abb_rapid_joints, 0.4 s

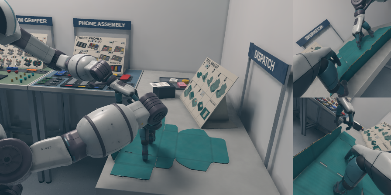R joints 60 23 -39 82 68 -80 -49, 742 -60 870, 0 -4 -100, 15 99 -3, 70, tips 22 1 154, 18 128 151, 9 55 80. L joints 43 54 -42 120 26 -49 32, 668 200 916, 31 -5 -95, -86 41 -30, 37, tips 22 -18 143, 23 -96 143, 8 -54 93. Torso joints 515. Base. Camera 705 -994 1447, 2 93 -36, 100 -1 4
T_ROB_R: MoveAbsJ [60.5,23.4,-39.0,81.8,68.4,-80.4,-48.6], vmax, fine, tool0;
T_ROB_R: g_MoveTo 69.8;
T_ROB_R: Set_thumb [22.4,1.4,153.5];
T_ROB_R: Set_index [17.9,128.3,151.4];
T_ROB_R: Set_middle [8.9,55.0,80.3];
T_ROB_L: MoveAbsJ [43.4,54.3,-42.3,119.6,26.4,-49.3,32.2], vmax, fine, tool0;
T_ROB_L: g_MoveTo 37.0;
T_ROB_L: Set_thumb [21.8,-18.1,142.9];
T_ROB_L: Set_index [22.9,-96.5,143.4];
T_ROB_L: Set_middle [8.3,-54.4,92.7];
Set_torso [514.7];
Set_base [0.0,0.0,0.0];

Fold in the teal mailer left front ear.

T_ROB_R: MoveAbsJ [61.2,23.1,-40.7,80.5,66.7,-81.4,-48.4], vmax, fine, tool0;
T_ROB_R: g_MoveTo 55.1;
T_ROB_R: Set_thumb [21.4,-0.2,153.5];
T_ROB_R: Set_index [21.4,115.8,154.9];
T_ROB_R: Set_middle [8.9,54.3,87.4];
T_ROB_L: MoveAbsJ [47.4,52.3,-45.4,112.5,32.5,-44.3,25.1], vmax, fine, tool0;
T_ROB_L: g_MoveTo 47.9;
T_ROB_L: Set_thumb [19.6,-10.1,150.3];
T_ROB_L: Set_index [21.3,-101.5,151.1];
T_ROB_L: Set_middle [8.2,-54.4,92.8];
Set_torso [513.6];
